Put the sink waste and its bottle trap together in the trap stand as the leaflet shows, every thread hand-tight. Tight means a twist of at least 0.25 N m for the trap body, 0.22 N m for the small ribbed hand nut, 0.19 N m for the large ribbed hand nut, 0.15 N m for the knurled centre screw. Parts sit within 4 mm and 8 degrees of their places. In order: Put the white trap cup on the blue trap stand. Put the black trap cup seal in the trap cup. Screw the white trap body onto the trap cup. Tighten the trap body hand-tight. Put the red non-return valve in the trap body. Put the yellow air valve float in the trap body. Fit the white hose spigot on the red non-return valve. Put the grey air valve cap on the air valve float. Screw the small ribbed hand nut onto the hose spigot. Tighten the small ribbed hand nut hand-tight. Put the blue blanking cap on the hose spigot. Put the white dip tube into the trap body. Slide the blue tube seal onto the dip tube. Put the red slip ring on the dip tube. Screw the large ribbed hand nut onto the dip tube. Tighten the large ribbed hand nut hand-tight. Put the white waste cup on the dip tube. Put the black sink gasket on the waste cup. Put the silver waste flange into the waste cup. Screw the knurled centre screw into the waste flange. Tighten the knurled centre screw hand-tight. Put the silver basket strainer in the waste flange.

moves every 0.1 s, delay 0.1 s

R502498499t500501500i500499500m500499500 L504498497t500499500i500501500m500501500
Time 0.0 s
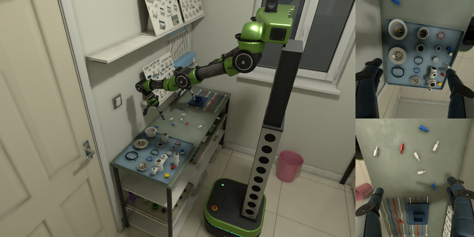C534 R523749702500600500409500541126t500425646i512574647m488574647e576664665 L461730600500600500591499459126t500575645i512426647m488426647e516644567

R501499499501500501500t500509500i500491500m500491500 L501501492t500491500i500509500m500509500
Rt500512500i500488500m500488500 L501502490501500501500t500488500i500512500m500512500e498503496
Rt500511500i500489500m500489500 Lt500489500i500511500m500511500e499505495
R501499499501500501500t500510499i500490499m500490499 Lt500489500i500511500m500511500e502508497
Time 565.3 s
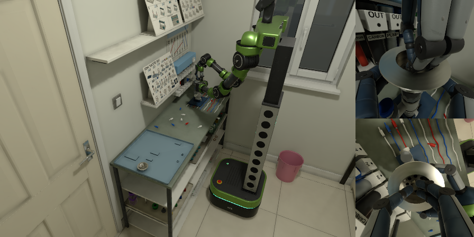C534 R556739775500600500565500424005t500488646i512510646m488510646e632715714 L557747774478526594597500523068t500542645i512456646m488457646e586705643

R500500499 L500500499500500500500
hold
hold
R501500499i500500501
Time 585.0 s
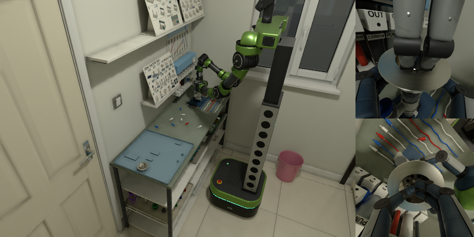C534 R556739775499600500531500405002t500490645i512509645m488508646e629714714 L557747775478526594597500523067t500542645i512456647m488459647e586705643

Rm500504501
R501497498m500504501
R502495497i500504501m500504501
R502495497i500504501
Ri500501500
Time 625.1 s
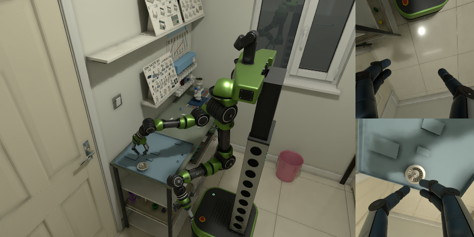C534 R442768543501600499600499496018t500482646i512517646m488517647e541716573 L511806453500600500568500427097t500558646i512443647m488443647e574750510

hold
hold
hold
R502502501
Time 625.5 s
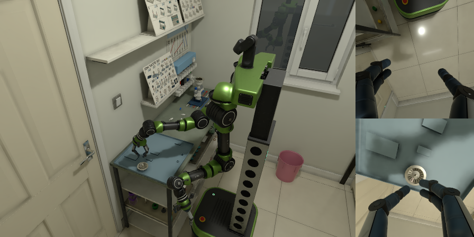C534 R442771543500600499600499496018t500482646i512517646m488517647e540720573 L511808453500600500568500427097t500558646i512443647m488443647e574754510

R501510500
R501519499
R501526498
R502528498501499501500
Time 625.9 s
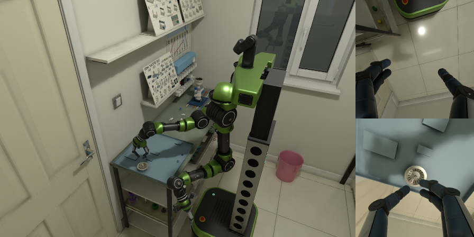C534 R442774543501600499600499496018t500482646i512517646m488517647e540720573 L511808453500600500568500427097t500558646i512443647m488443647e574754510

R502521498
R502512499
hold
R501501501500500500500
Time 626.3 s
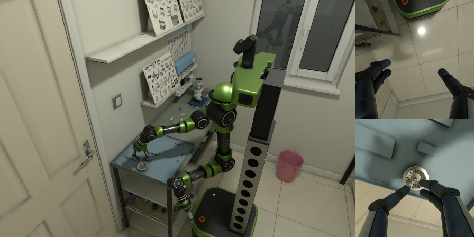C534 R442781542500600500600500497018t500482646i512517646m488517647e541720573 L511808453500600500568500427097t500558646i512443647m488443647e574754510

hold
R501499501
R501500500
R500505500499501496500
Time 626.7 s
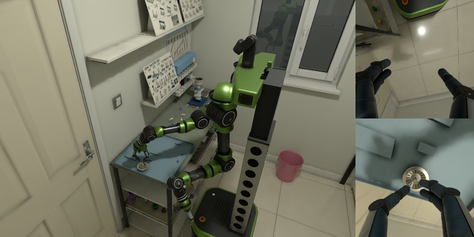C534 R442781542500600500600500497018t500482646i512517646m488517647e540720573 L511808453500600500568500427097t500558646i512443647m488443647e574754510

R499511499499501493500
R499518500
R500523500500500496500
R501524501
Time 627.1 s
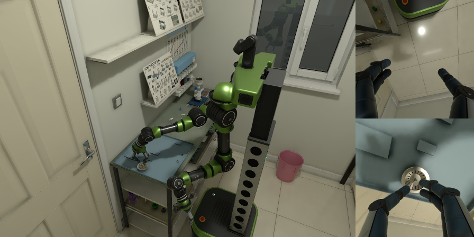C534 R441785542506600500600494496018t500482646i512517646m488517647e536714572 L511808453500600500568500427097t500558646i512443647m488443647e574754510

R501521501
R502514501
hold
hold
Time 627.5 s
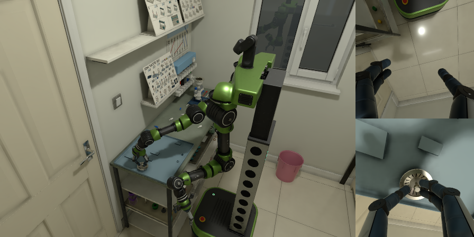C534 R441792542507600500600493497018t500482646i512517646m488517647e532708570 L511808453500600500568500427097t500558646i512443647m488443647e574754510

hold
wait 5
R503499500
hold
hold
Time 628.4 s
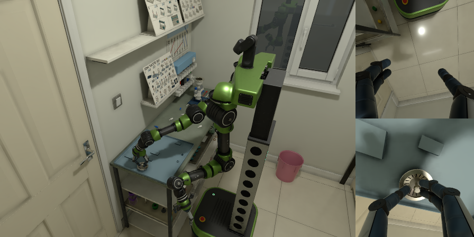C534 R442792542507600500600493496018t500482646i512517646m488517647e532707570 L511808453500600500568500427097t500558646i512443647m488443647e574754510

hold
hold
Rt500505500i500496500m500495500
hold
Rt500505500i500496500m500495500
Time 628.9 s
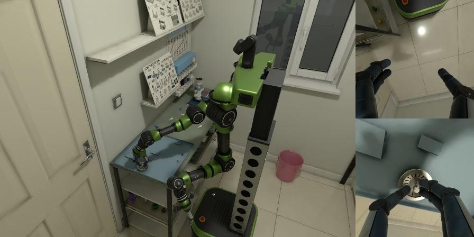C534 R442792542507600500600493497015t500484646i512516646m488515647e533708570 L511808453500600500568500427097t500558646i512443647m488443647e574754510

Rt500505500i500496500m500495500
Rt500505500i500496500m500495500
Rt500505500i500496500m500494500
Rt500500499i500495500m500500499
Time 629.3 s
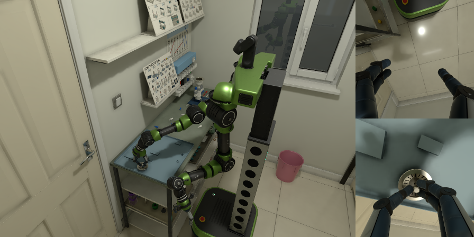C534 R442792542507600500600493497005t500489646i512512647m488511647e533708570 L511808453500600500568500427097t500558646i512443647m488443647e574754510

Rt500503498i500499499m500497498
Rt500507497i500497498m500495497
hold
Rt500505498m500496499
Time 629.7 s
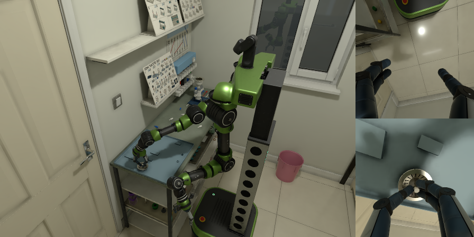C534 R442792542507600500600493497003t500490645i512511646m488510646e533708570 L511808453500600500568500427097t500558646i512443647m488443647e574754510

hold
hold
R502488502
R503479505500501500500
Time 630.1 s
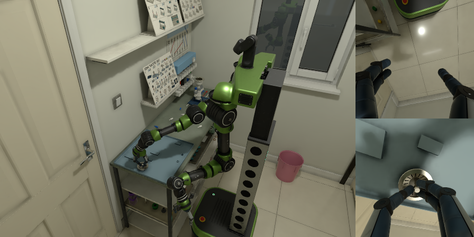C534 R442792542507600500600493497003t500490645i512511646m488510647e533708570 L511808453500600500568500427097t500558646i512443647m488443647e574754510

R511475516500502500500
R520477528500504500500
R528481538500505500500i500496499m500495499
R536481549500507501500t500505498m500495498
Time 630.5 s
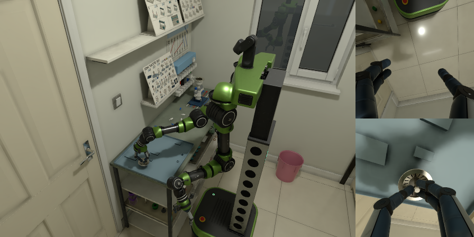C534 R445785547506600500600494494003t500490645i512511646m488510647e539718574 L511808453500600500568500427097t500558646i512443647m488443647e574754510

R544479560501508501500t500506498i500495498
R550478569501510501500m500495498
R554477574501512501500
R555477576501513500500
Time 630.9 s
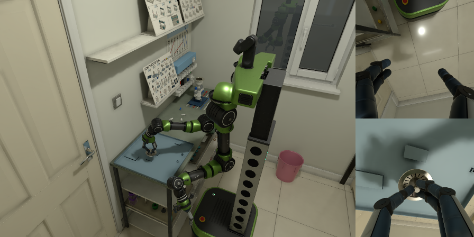C534 R457779565504600499599496485002t500491645i512511646m488509646e553735583 L511808453500600500568500427097t500558646i512443647m488443647e574754510

R555476577501514500500
R555476577501515500500
R555476577501516500500
R555477577501518500500
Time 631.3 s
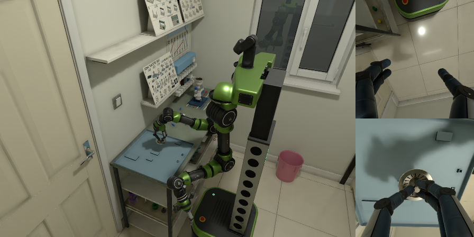C534 R474771589503600499595497470002t500491645i512511646m488509647e568746593 L511808453500600500568500427097t500558646i512443647m488443647e574754510

R554477578501519500500
R553477579501520500500
R551477579501521500500
R550476580501522500500
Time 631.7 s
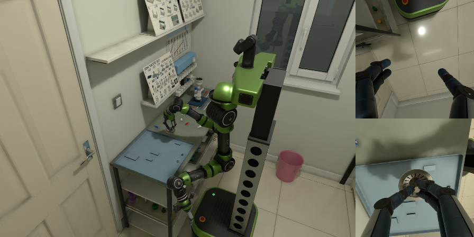C534 R491764613502600499587498452002t500491645i512511646m488509647e579750600 L512808453500600500568500427097t500558646i512443647m488443647e574754510

R548477580501523500500
R547476582501523500500
R545477582501524500500
R543476583501525500500
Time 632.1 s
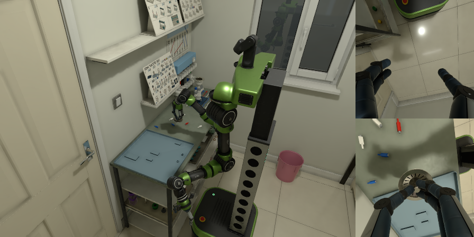C534 R505757638501600498573498432002t500491645i512511646m488509647e584752606 L512808453500600500568500427097t500558646i512443647m488443647e574754510

R542476584500525500500
R540476585500524499500
R539476586500524499500
R537476587500523499500
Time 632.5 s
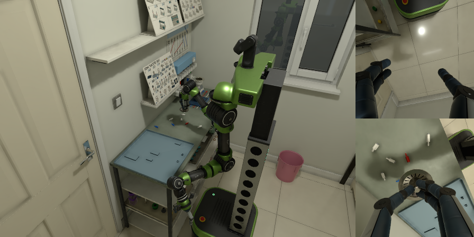C534 R518750664500600498553498415002t500491645i512511646m488509647e583751614 L512808453500600500568500427097t500558646i512443647m488443647e574754510

R536476588500522499500
R534476588500521499500
R533476589500520499500
R532476589500519499500
